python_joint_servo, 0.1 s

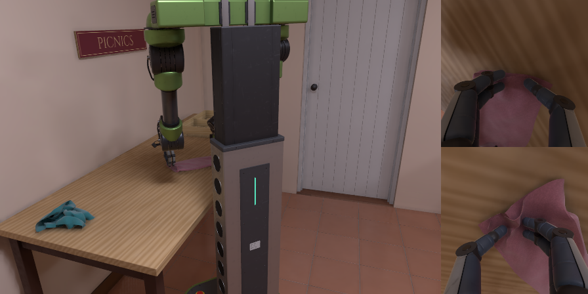R joints -14 3 91 -28 -65 -133, 531 -159 16, -1 0 -100, -88 47 1, 24, tips 0 -21 145, 12 21 146, -12 21 146. L joints -12 14 80 -7 -73 -164, 540 131 24, -31 0 -95, 95 8 -31, 31, tips 0 24 145, 12 -24 147, -12 -24 147. Torso joints 708. Base. Camera -1133 547 726, 86 -37 -34, -41 -91 -3
right.servo_j([-0.239, 0.047, 1.587, -0.491, -1.130, -2.315])
right.gripper.move(0.024)
right.move_thumb(0.000, -0.021, 0.145)
right.move_index(0.012, 0.021, 0.146)
right.move_middle(-0.012, 0.021, 0.146)
left.servo_j([-0.204, 0.243, 1.391, -0.130, -1.274, -2.854])
left.gripper.move(0.031)
left.move_thumb(0.000, 0.024, 0.145)
left.move_index(0.012, -0.024, 0.147)
left.move_middle(-0.012, -0.024, 0.147)
torso.move(0.708)
base.move(0.000, 0.000, 0.000)

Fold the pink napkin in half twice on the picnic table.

right.servo_j([-0.240, 0.045, 1.622, -0.487, -1.161, -2.332])
right.gripper.move(0.036)
right.move_thumb(0.000, -0.028, 0.146)
right.move_index(0.012, 0.027, 0.147)
right.move_middle(-0.012, 0.027, 0.147)
left.servo_j([-0.204, 0.245, 1.423, -0.129, -1.308, -2.858])
left.gripper.move(0.043)
left.move_thumb(0.000, 0.033, 0.146)
left.move_index(0.012, -0.027, 0.147)
left.move_middle(-0.012, -0.027, 0.147)
